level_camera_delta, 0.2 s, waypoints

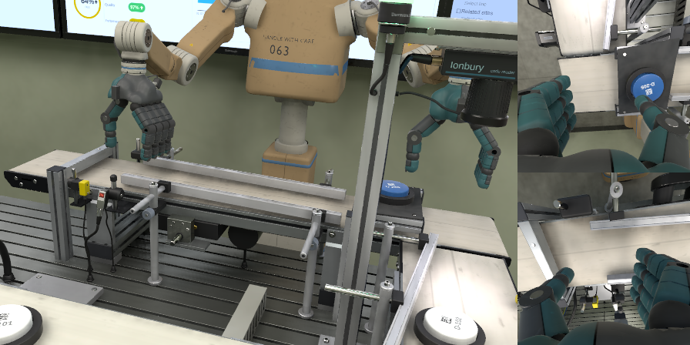R -301 379 1201, -2 100 -4, 92 0 -40, 114, tips 0 -72 181, 43 69 184, 14 69 184, -14 69 184, -43 69 184. L 432 328 997, -1 100 -7, -94 1 33, 119, tips 0 74 180, 43 -71 184, 14 -71 184, -14 -71 184, -43 -71 184. Camera 473, 2 34 94, 100 -6 0

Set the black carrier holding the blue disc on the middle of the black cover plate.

done
